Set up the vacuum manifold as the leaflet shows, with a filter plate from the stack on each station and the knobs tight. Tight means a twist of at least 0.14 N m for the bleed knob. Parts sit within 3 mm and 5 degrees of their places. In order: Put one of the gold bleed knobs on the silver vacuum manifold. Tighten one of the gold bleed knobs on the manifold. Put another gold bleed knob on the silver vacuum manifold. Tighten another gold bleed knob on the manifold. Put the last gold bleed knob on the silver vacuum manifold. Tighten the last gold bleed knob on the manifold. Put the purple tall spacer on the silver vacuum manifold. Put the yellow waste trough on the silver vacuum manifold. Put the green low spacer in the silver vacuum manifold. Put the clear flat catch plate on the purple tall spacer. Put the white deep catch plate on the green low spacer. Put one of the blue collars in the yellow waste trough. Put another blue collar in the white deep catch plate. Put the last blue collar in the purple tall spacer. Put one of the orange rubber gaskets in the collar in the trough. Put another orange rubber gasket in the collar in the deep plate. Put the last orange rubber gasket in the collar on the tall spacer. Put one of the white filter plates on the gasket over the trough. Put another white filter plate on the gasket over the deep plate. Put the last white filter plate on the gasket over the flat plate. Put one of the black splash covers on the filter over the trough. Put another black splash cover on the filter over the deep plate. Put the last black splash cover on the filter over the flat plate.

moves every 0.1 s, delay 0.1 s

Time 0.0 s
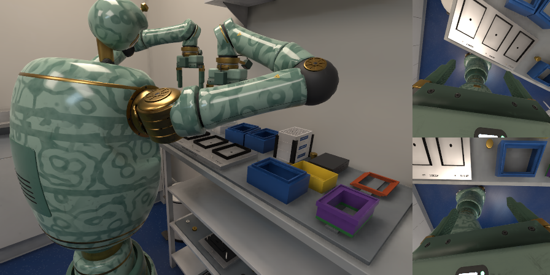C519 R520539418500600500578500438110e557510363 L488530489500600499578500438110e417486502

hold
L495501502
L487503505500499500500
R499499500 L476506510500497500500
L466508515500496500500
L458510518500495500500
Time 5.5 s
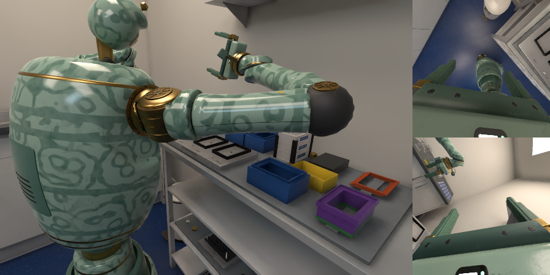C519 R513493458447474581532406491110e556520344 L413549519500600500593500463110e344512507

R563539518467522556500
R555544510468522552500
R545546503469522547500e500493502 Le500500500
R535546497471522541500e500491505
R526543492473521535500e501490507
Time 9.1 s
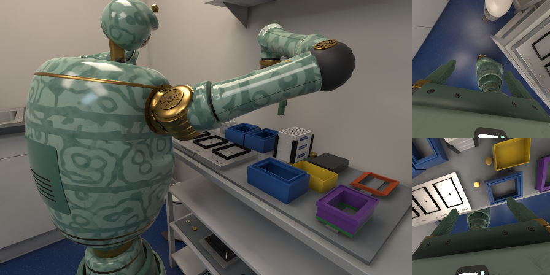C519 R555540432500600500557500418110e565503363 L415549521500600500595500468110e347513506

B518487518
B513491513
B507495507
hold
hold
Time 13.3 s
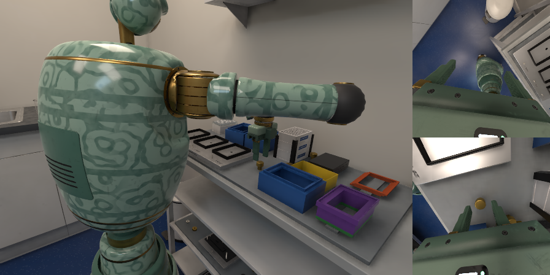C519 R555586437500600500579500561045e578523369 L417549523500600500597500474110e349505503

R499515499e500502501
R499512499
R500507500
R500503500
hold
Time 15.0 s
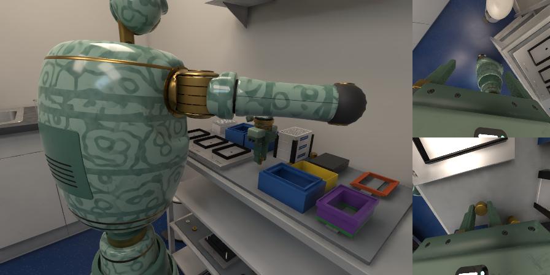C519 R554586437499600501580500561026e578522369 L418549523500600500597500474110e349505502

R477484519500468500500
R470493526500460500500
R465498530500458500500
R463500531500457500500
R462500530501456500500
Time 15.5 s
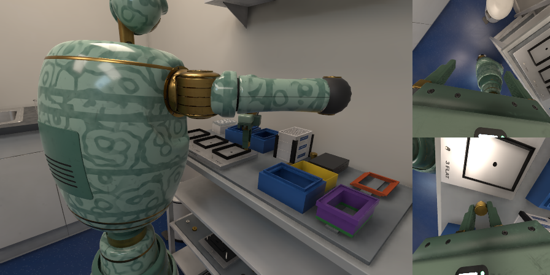C519 R541577447500600500534500594026e579520386 L418549523500600500597500474110e349505503

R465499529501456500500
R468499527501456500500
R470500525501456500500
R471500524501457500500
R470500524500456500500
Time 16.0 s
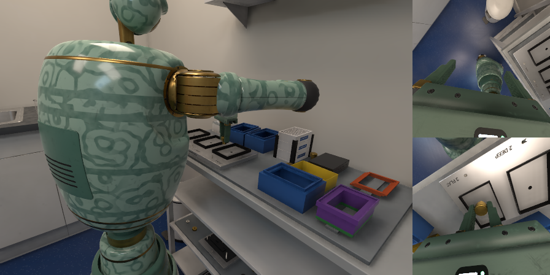C519 R522577462500600501452499588026e572524410 L418549523500600500597500474110e349505503

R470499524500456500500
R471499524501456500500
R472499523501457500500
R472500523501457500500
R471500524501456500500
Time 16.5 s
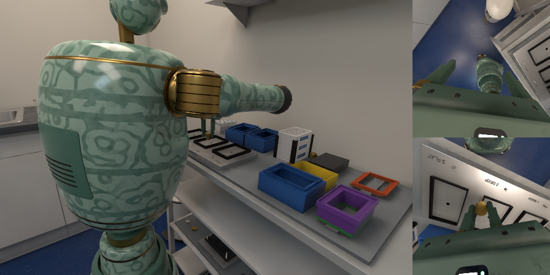C519 R505577474500600500403500523026e560530429 L417549523500600500597500474110e349505503

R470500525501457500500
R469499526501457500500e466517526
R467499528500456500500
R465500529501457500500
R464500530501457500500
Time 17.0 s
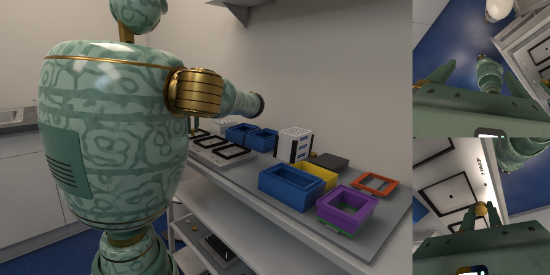C519 R488577488499600500419499442026e541538443 L418549523500600500597500474110e349505503

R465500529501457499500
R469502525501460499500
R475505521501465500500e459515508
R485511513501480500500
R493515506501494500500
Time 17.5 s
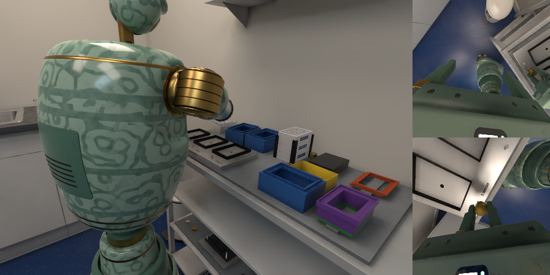C519 R469578502499600500483500402026e516544451 L417549523500600500597500474110e349505503

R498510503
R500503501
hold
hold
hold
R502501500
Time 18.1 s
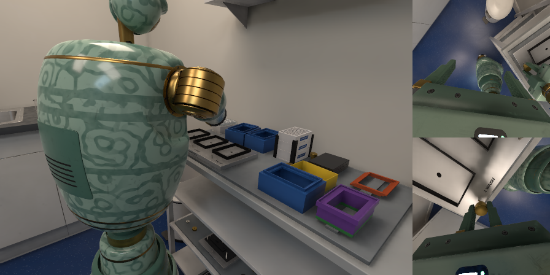C519 R467582504499600501488501401026e512547451 L417549523500600500597500474110e349505502

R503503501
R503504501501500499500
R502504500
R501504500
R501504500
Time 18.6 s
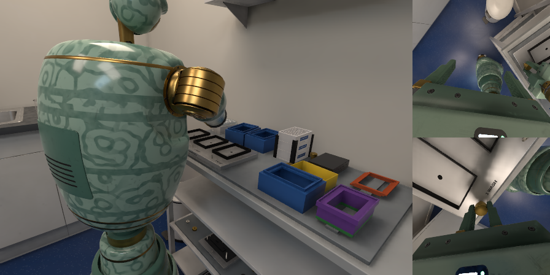C519 R468585505500600502488502401026e512549450 L417549523500600500597500474110e349505502

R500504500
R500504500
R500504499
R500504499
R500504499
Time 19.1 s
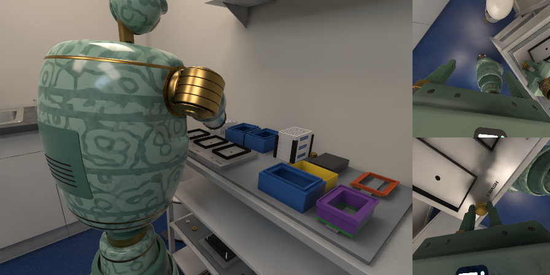C519 R469587505500600502488502401026e512550450 L417549523500600500597500474110e349505502

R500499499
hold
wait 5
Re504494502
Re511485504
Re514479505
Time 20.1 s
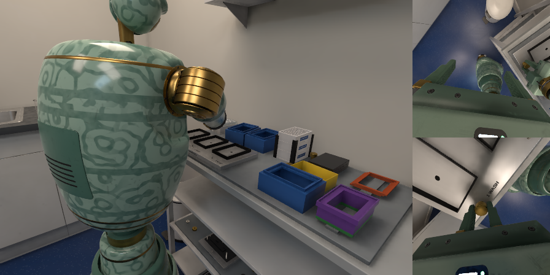C519 R469587505500600502488502401026e513550450 L417549523500600500597500474110e349505502

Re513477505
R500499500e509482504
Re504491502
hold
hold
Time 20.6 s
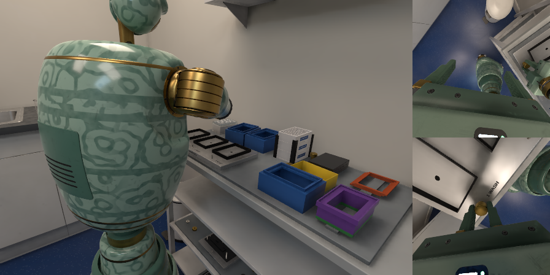C519 R468587505500600501488501401026e517541452 L418549523500600500597500474110e349505503

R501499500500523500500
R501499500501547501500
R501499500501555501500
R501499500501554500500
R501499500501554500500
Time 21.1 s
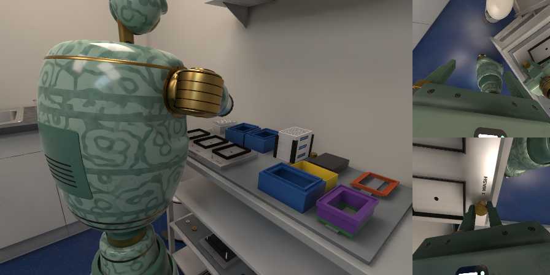C519 R468587505499600501437501422026e519538453 L417549523500600500597500474110e349505502

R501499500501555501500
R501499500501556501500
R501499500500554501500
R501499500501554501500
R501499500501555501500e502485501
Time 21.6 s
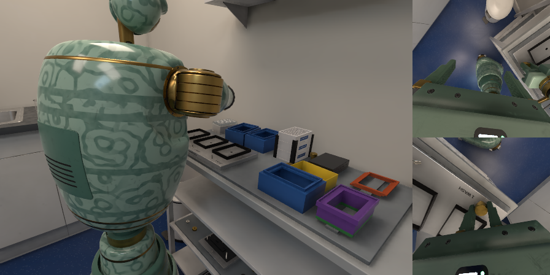C519 R468588505500600501401500515026e520532454 L417549523500600500597500474110e349505502

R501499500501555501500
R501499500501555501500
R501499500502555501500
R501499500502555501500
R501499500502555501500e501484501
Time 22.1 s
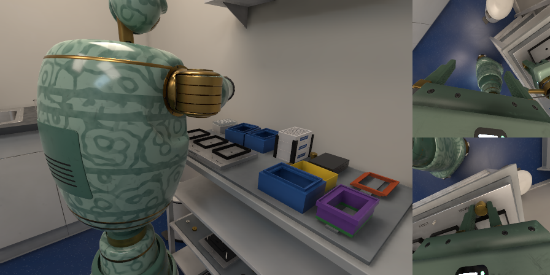C519 R468588505500600500464500593026e519525455 L417549523500600500597500474110e349505502

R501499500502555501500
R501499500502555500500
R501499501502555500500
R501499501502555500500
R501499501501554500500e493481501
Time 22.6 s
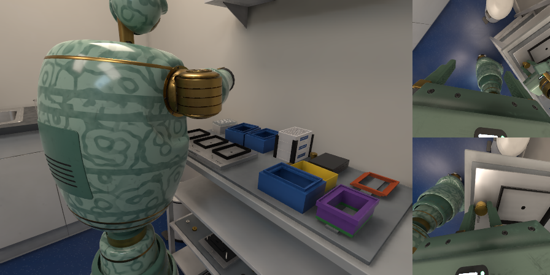C519 R468588504499600500563500578026e519517455 L417549523500600500597500474110e349505503

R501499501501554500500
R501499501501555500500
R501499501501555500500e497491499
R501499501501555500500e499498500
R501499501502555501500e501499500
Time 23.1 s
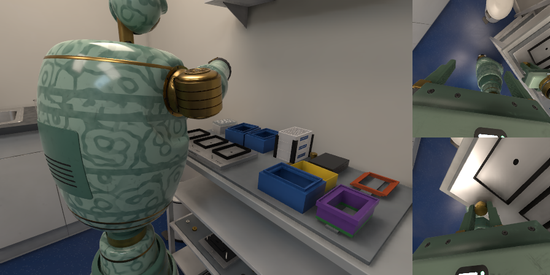C519 R468588504500600500599500485026e515509455 L417549523500600500597500474110e349505502

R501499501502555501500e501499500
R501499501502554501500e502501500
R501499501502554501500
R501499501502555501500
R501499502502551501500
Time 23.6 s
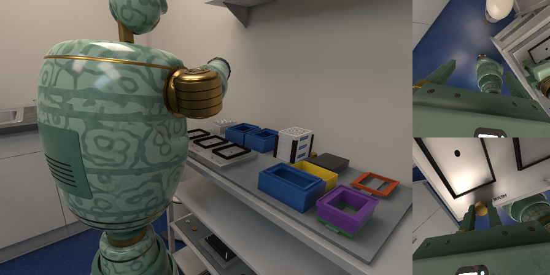C519 R468588504500600500536500407026e514508455 L417549523500600500597500474110e349505502

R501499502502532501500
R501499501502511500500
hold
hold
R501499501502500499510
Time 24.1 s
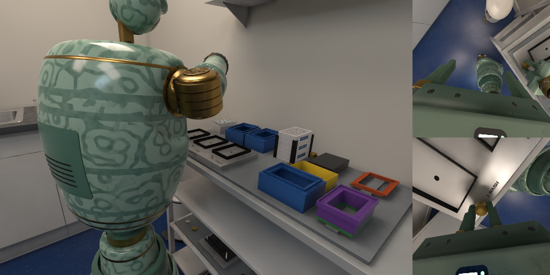C519 R468588504499600500488500401026e513505455 L417549523500600500597500474110e349505502

hold
R501499501
R500500500501499500500
R500499500501495500500
R500499499500476500500
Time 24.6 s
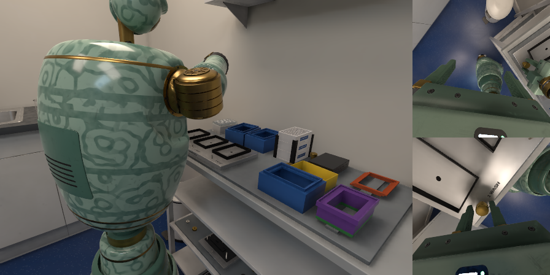C519 R469588505500600501487501401036e513505455 L417549523500600500597500474110e349505502

R500500499499456499500
R500500500500447499500
R500500500500446499500
R500500499499445499500
R500500499499446499500
